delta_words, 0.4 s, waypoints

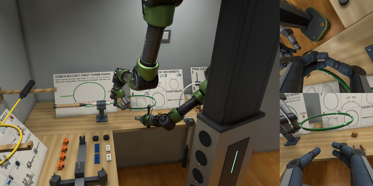R 41 678 1123, -22 39 89, 97 5 22, 29, tips 0 -24 145, 12 22 146, -12 22 146. L -85 661 1177, 29 94 -18, -83 34 44, 0, tips 0 4 128, 12 -4 130, -12 -5 130. Base. Camera 1561, 1 42 91, 100 -3 0

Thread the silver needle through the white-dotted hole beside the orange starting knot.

Rt500500500i500500500m500500500 L right 2 away 1 tipaway 0t500498499i500502498m500502498 B500500500
